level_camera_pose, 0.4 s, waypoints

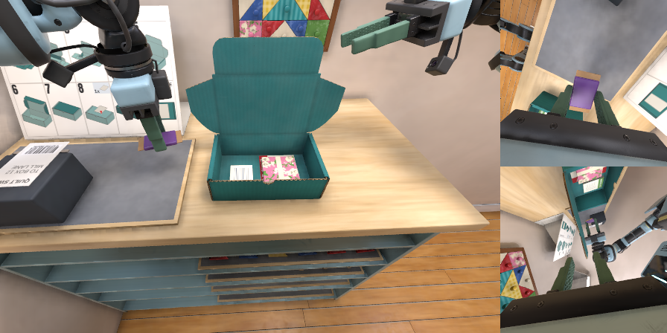R 171 87 371, -95 32 -5, 4 -5 -100, 36. L -175 229 302, 0 100 0, -32 0 95, 41. Base. Head -3 46. Camera 1181, 0 72 70, 100 0 0
R543522343405532495504495400036 L456557326500600500468500595041 B500500500 E500500

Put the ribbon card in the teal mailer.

L488557320500600500493500600038
